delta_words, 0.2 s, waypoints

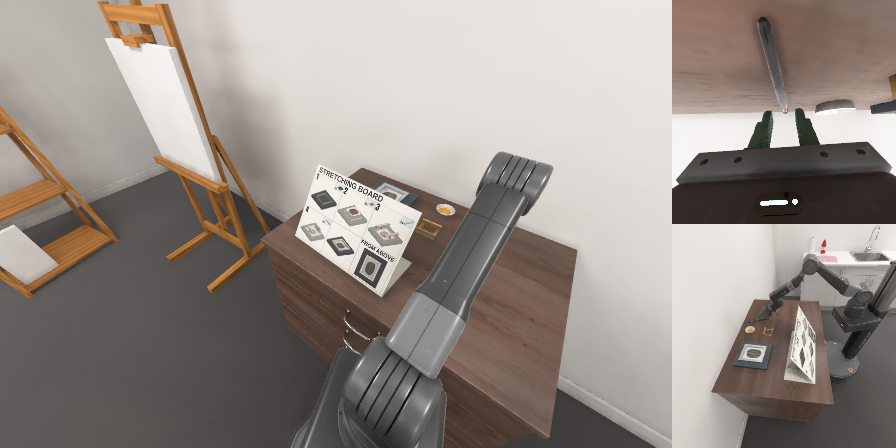R 551 707 768, 25 57 78, -95 0 31, 30. Base. Head 22 42. Camera 743, 0 67 74, 100 0 0

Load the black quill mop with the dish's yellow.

R down 13 tipaway 0 close 4 B500500500
